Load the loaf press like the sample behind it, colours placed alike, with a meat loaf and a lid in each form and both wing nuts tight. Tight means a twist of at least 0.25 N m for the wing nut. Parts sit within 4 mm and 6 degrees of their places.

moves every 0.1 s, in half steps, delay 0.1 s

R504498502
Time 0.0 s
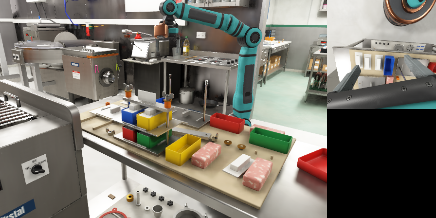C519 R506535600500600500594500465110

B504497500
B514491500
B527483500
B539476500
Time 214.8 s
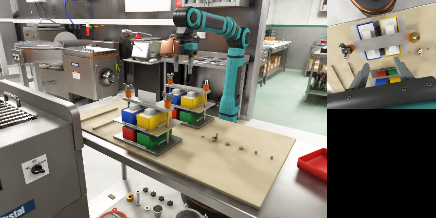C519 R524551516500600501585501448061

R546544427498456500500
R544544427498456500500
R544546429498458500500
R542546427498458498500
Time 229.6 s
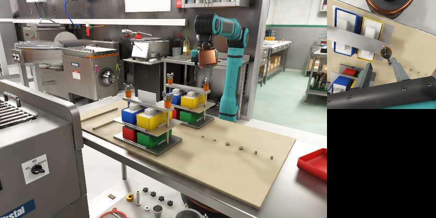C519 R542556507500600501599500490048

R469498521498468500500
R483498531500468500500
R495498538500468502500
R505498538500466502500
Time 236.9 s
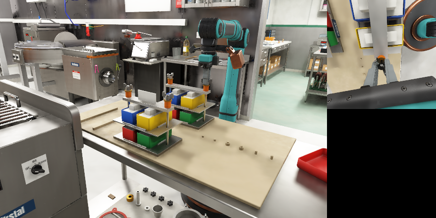C519 R548560512500600500554500584018

R500498498498590500500
R500498498498592500500
R500498498498592500500
R500500498498590502500
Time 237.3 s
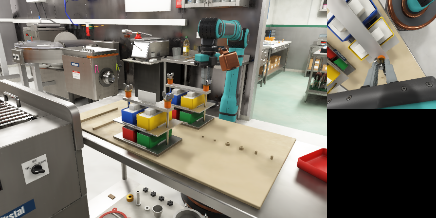C519 R548560512500600500592499540018

R500500498498590502500
R498500498498590502500
R498498498498590500500
R498498498500590500500
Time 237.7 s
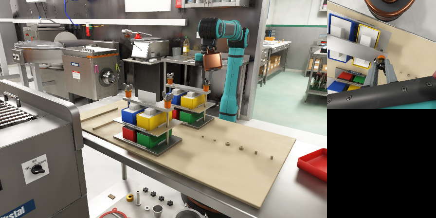C519 R548560512500600500597500476018

R498500498500590502500
R498500498500590502500
R498500498498590502500
R498500498498592502500
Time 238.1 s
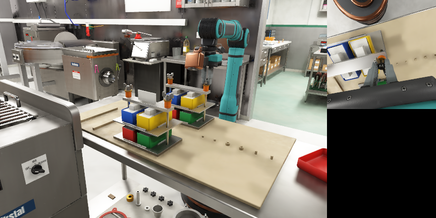C519 R548560512501600500568500426018

R498500498498592502500
R498500498500590502500
R498500500500588502500
R502498502500488500500
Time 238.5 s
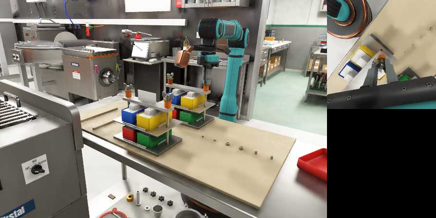C519 R548560511500600500519500402022

hold
hold
hold
hold
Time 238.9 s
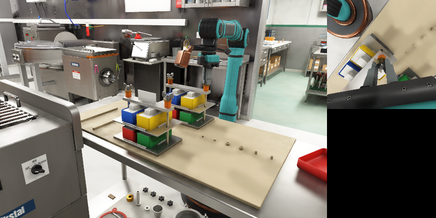C519 R548560511500600500532500405019

R500498502498504500526
hold
hold
hold
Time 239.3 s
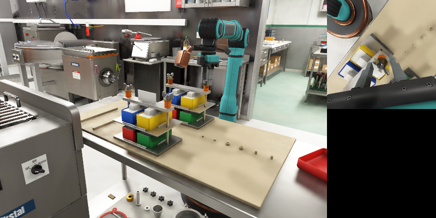C519 R548560511500600500531500405045

hold
hold
R500464502
R496432504500498500500
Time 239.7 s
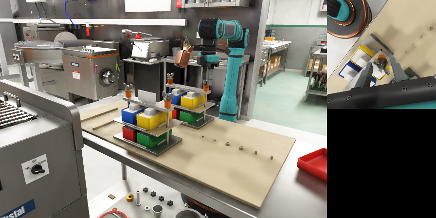C519 R548558512500600500530500405045

R473418521500488500500
R449432540500478500500
R426458560500468500500
R416480571500462500500
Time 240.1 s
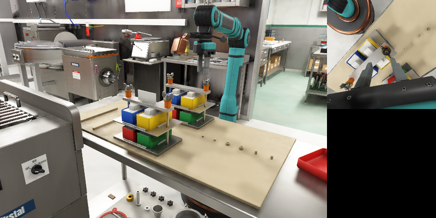C519 R540546517500600499541499409045

R410494577500460500500
R408500577500460500496
R406504577500460502500
R406512575500462502500
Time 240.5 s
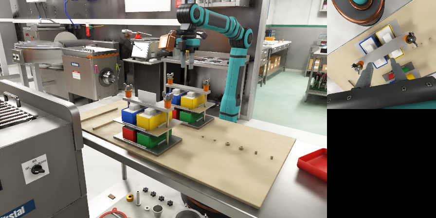C519 R523545531501600499563498423041

R414530567500466502500
R428548556502470502500
R457542537502480502500
hold
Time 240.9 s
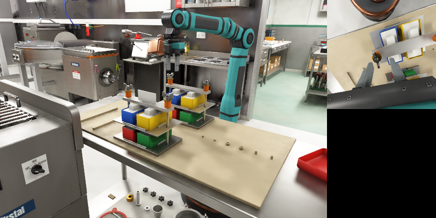C519 R509552541501600499577499436041

hold
hold
hold
hold
hold
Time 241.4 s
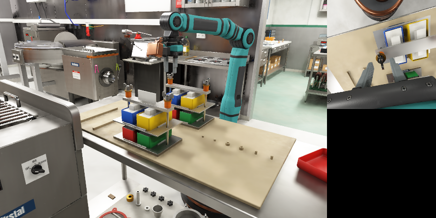C519 R508553542500600499578499437041

hold
hold
R504498500
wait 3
R500504504
R500512506
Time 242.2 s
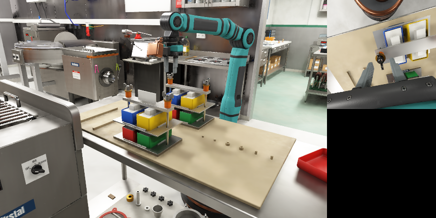C519 R508553542500600499578499437041

R500528508
R504536506
R504530504
hold
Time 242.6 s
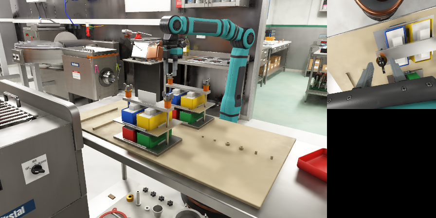C519 R508559542500600500578499437041

hold
R502498502500500500460
hold
hold
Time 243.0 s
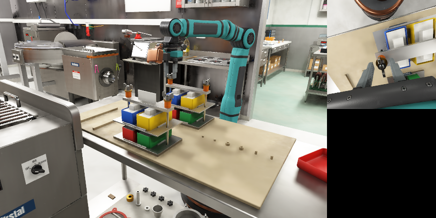C519 R508560542500600499578499437020

hold
hold
hold
R502496502500532500500
R502496502500564500500
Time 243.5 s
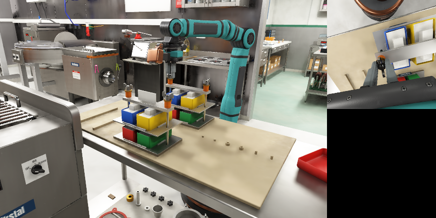C519 R509560542500600499574499433019

R500496502500584500500
R500498502502586500500
R500498504502586500500
R500498504502588500500
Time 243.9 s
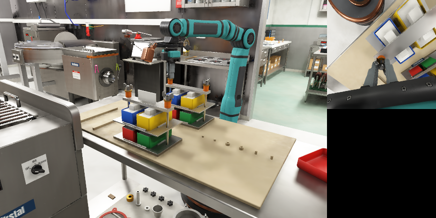C519 R509560542501600500529499404018

R500498504502588502500
R500498504502588502500
R500498504502588500500
R500498506502588500500
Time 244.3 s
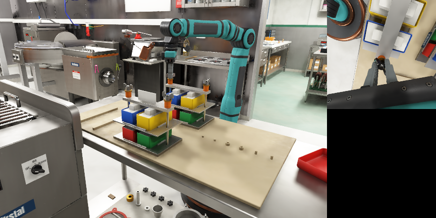C519 R509560542500600499473500404018

R500498506502588500500
R500496506502588500500
R500496508502588500500
R500496508502584500500
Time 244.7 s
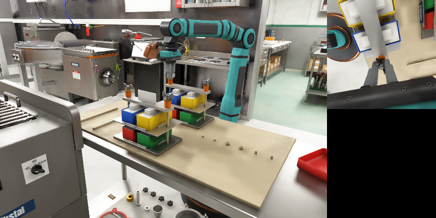C519 R509560542500600499426500433018

R500496508502568500500
R500496508502548500500
R500496508502536500500
R502496508502530500500
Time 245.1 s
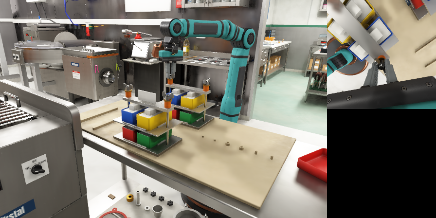C519 R508560542500600499407500463018

R502496508502530500500
R502496508502530500500
R502496508502530498500
R502496508502530498500
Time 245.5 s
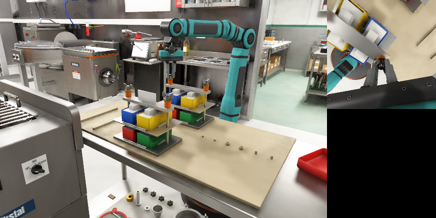C519 R508560542500600499402500481018

R502496508502530500500
R502496508502530500500
R502496508502530500500
R502496508502530500500
